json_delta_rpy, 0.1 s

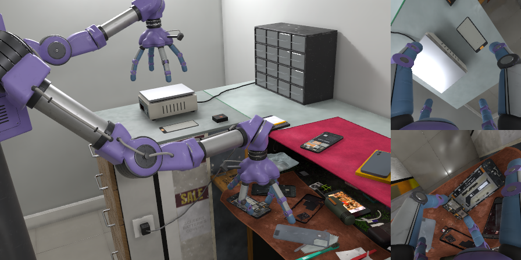R 604 -560 33, -1 -2 -100, 97 -23 0, 63, tips 0 -39 179, 140 0 163, 0 43 179, -136 0 166. L 737 -24 401, 0 0 -100, -46 -89 0, 195, tips 0 110 179, 110 0 179, 0 -110 179, -110 0 179. Camera -312 -1101 763, 70 60 -39, 63 -77 -8

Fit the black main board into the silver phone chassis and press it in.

{"right": {"position": {"x": 0.0, "y": -0.1, "z": -1.1}, "rotation": {"roll": -0.1, "pitch": -0.2, "yaw": -0.2}, "grip": 0.24}}
